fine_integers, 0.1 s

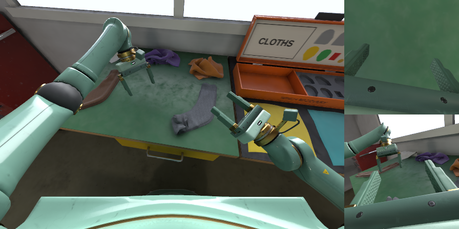R 410 -161 972, 72 69 11, 70 -72 -3, 79. L 578 138 876, -33 -26 -91, -64 77 1, 109. Base. Head 0 57. Camera 169 0 1281, 54 0 -84, 0 -100 0
40950,-16101,97248,-16658,-6444,-18315,7919,57772,13760,87648,9309,-25591,1943,10887,0,0,0,8,9990

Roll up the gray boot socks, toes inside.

40988,-16491,96650,-17007,-7577,-18891,7919,57790,13773,87637,9309,-25592,1941,10887,-2,-7,0,37,9974
